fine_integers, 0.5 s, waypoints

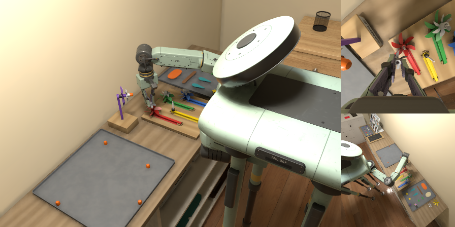R 653 -163 128, 0 0 -100, -50 -87 0, 13. Base. Camera -98 742 1041, 44 -62 -65, -84 -54 -5
65318,-16277,12805,-30333,8044,78,1314,0,0,0

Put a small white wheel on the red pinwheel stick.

66554,-19308,12296,-30382,8059,-14,0,-12,-10,0
